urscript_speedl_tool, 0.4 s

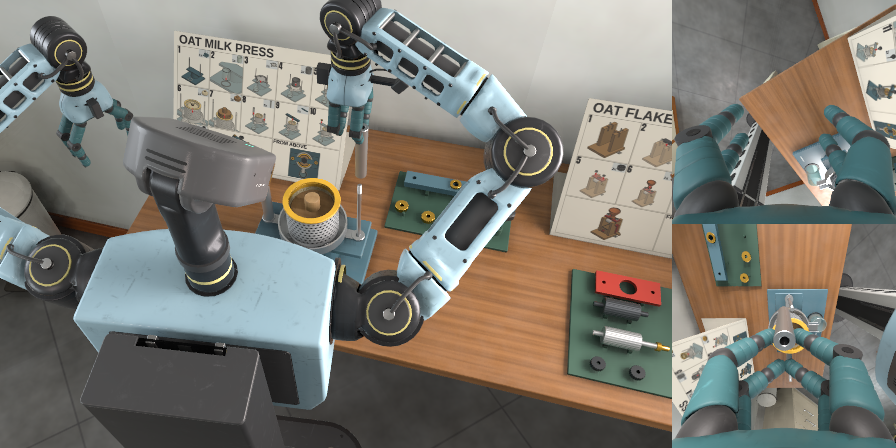R 12 715 737, 0 100 0, -26 0 -97, 14, tips 19 -15 130, 19 16 131, -19 7 128, -19 -5 127. L -456 813 815, 0 100 0, 71 0 70, 84, tips 18 50 131, 19 -50 131, -19 -50 131, -19 50 131. Base. Camera 1083, -1 80 60, 100 2 0

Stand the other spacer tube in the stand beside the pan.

speedl(in_tool([0.000, 0.021, 0.007, 0.00, 0.00, 0.00]), a=5) # right
rq_move(255) # right
set_thumb([0.000, 0.000, 0.000]) # right
set_index([0.000, 0.000, 0.000]) # right
set_middle([0.000, 0.000, 0.000]) # right
set_ring([0.000, 0.000, 0.000]) # right
speedl(in_tool([0.000, 0.000, 0.000, 0.00, 0.00, 0.00]), a=5) # left
rq_move(64) # left
set_thumb([0.000, 0.000, 0.000]) # left
set_index([0.000, 0.000, 0.000]) # left
set_middle([0.000, 0.000, 0.000]) # left
set_ring([0.000, 0.000, 0.000]) # left
set_base([0.000, 0.000, 0.000])
